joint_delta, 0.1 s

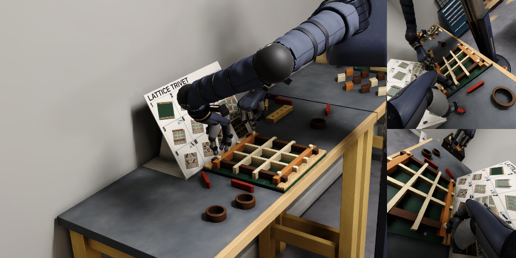R joints 37 40 -79 113 33 -48 19, 386 -38 69, 0 0 -100, 53 85 0, 0, tips 21 44 80, 18 46 124, 6 43 74, -10 41 66, -23 39 60. L joints 73 66 -101 92 122 -65 -101, 414 308 142, 0 0 -100, 37 93 0, 23, tips 15 -28 124, 24 -66 126, 6 -66 126, -10 -40 66, -21 -39 59. Torso joints 885. Base. Camera -2 1783 866, 29 -87 -39, -95 -29 -6

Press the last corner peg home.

R497498499494498504499500t500500500i500503501m500500500r500500500l501500501 L500500500500500500500501t500500500i500500500m500499500r500499500l500500499 B500500500
